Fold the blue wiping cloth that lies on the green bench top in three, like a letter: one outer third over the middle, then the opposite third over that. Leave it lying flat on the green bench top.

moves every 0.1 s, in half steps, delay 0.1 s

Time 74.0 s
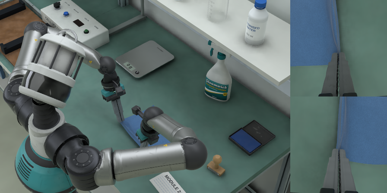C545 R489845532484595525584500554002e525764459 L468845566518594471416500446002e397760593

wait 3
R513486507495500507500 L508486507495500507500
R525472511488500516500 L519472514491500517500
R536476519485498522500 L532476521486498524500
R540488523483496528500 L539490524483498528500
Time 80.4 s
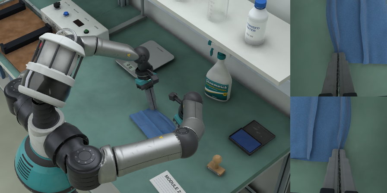C545 R522850554483596524581500558002e520773476 L500850586520594472418500442002e427770587

R493476495 L493476495
R485470490 L486472492
R491480491 L489482492
hold
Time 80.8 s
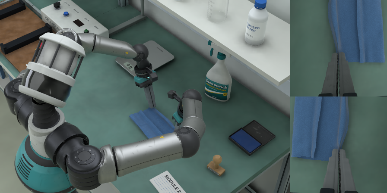C545 R521846554483596524581500558002e521770474 L499846586520594472418500442002e424767588

hold
hold
hold
hold
R486482492506500490500 L485484490509500491500e461472513
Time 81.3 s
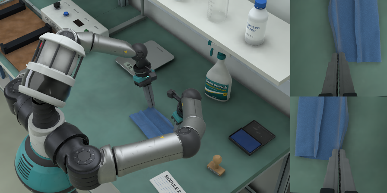C545 R520845553483596524581500558002e521769474 L498845585520594472418500442002e424767588

R470468483513500479500e513452454 L468468479516500480500e426450523
R458474473519500473500e510446449 L454472471518500471500
R457492472520500470500e506464458 L455492468517500470500
R461506476518500474500e503486469 L462506469515500473500e423504513
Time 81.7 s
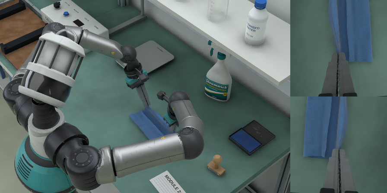C545 R515840549496594533581484557002e523762466 L492841582532593482420516443002e411759592

R467514482516500480500e504504482 L469514474513502479500e440526508
R474526487512500484500e502518492 L478526480511502482500e456534507
R483530491508500489511e501524502 L484530488508500489511
R493522495500500500500 L492520493499500503500
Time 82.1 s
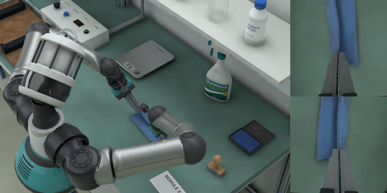C545 R507843545510589543576465554002e524761462 L485844576547588492424536446002e397762594

R496508497491500512521 L497508499492500514519
R500502500487500518500 L499502503489500518500
R500500500486500519517 L498502501488500520517
R499500498487500521500 L497500499487500521500
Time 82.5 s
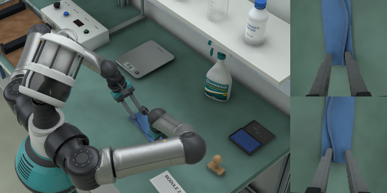C545 R506846544507591540578470555026e524762463 L484846576543590489422530445026e399763594

R496500497485500522511 L498500497485500522511
R492500498485500527500 L497502495481500524500
R484500500486500528500 L496500489477500524500
R471500505492500532500 L495498471474500519500
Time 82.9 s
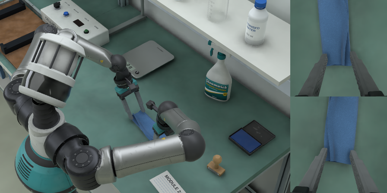C545 R506846543489595529581492557046e524762465 L483847575526594477419508442046e406763593

R457498510498500529500 L493500458475500512500
R455502505504500519500 L487504457481500504500
R458506498506500510500 L483506461489498497500
R467508493506500506500 L481508470494498497500
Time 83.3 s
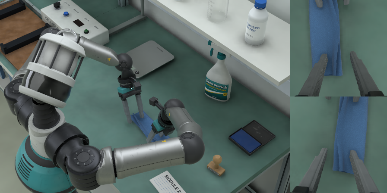C545 R499846545472593525581509558046e523767466 L482846568517591461419491442046e409767593

R478508489e502496495 L481508483
R495508480495500496500 L480506505505502504500
R511502471488500491500 L477502524512502509500
R520500466485498490500 L477500529515502510500
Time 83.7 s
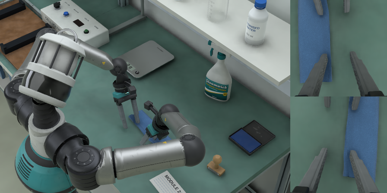C545 R493848543469591528581510558046e524767465 L478848563519589458419490442046e406767593

R522500469485498490500 L479500528515502510500
R513500482490498494500 L487500518e502484499
L495500507504500503500
hold
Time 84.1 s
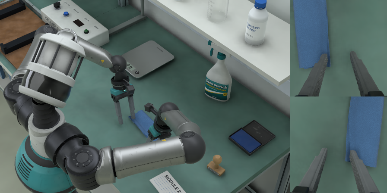C545 R497848536476595518581510558046e524764465 L474848569512594467419490442046e405764593

R500500500
hold
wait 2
R497500499
hold
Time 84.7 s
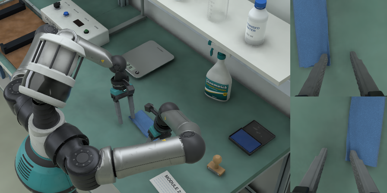C545 R497848536476595517581510558046e524764465 L473848569511594468419490442046e406763593

hold
hold
R499480498503500496500 L496482497503500496500
R496458497505500493505 L495460496505500493505
R494440497505500493500 L493440495505500493500
